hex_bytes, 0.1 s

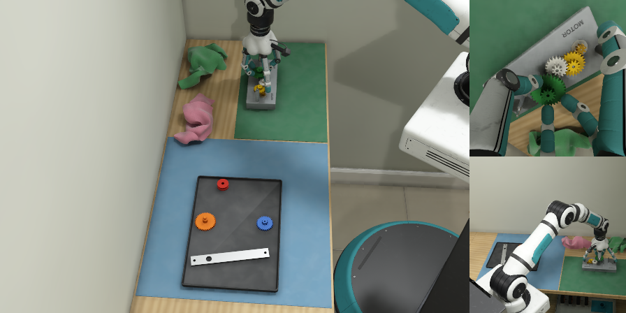R 43 1226 1348, -1 100 0, -100 0 7, 35, tips 0 -24 147, 90 -29 145, 16 22 147, -16 21 147, -96 -31 142. Camera 1307, -2 78 63, 100 3 0

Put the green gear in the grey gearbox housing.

803801808800800800DF2800800800800800800800800800800800800800800800
